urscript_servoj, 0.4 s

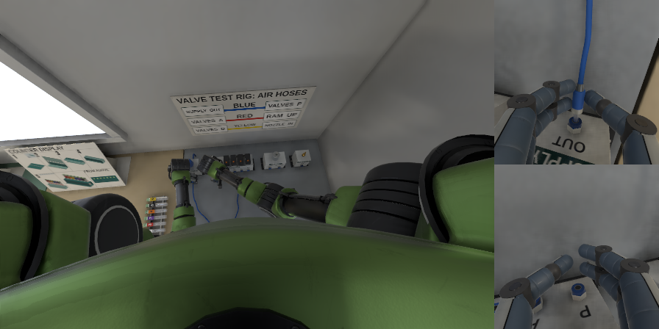R joints -53 16 62 -16 -99 -38, 366 137 892, -1 24 -97, -1 97 24, 6, tips 0 -13 145, 12 11 147, -12 10 147. L joints 10 -13 96 -26 -80 -96, 366 289 895, 0 -24 -97, -1 97 -24, 10, tips 0 17 146, 12 -10 148, -12 -11 148. Torso joints 840. Base. Head -5 69. Camera 88 -3 1819, 36 -3 -93, -8 -100 0
servoj([-0.9181, 0.2847, 1.0838, -0.2782, -1.7314, -0.6591]) # right
rq_move(243) # right
set_thumb([0.000, -0.013, 0.145]) # right
set_index([0.012, 0.011, 0.147]) # right
set_middle([-0.012, 0.010, 0.147]) # right
servoj([0.1799, -0.2216, 1.6740, -0.4590, -1.3913, -1.6723]) # left
rq_move(234) # left
set_thumb([0.000, 0.017, 0.146]) # left
set_index([0.012, -0.010, 0.148]) # left
set_middle([-0.012, -0.011, 0.148]) # left
set_torso([0.840])
set_base([0.000, 0.000, 0.0000])
set_head([-0.0800, 1.2013])

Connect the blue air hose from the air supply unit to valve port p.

servoj([-0.9168, 0.2844, 1.0858, -0.2786, -1.7321, -0.6613]) # right
rq_move(255) # right
set_thumb([0.000, -0.005, 0.145]) # right
set_index([0.012, 0.005, 0.147]) # right
set_middle([-0.012, 0.004, 0.147]) # right
servoj([0.1803, -0.2224, 1.6739, -0.4593, -1.3912, -1.6725]) # left
rq_move(255) # left
set_thumb([0.000, -0.008, 0.133]) # left
set_index([0.012, 0.009, 0.138]) # left
set_middle([-0.012, 0.008, 0.137]) # left
set_base([0.000, 0.000, 0.0001])
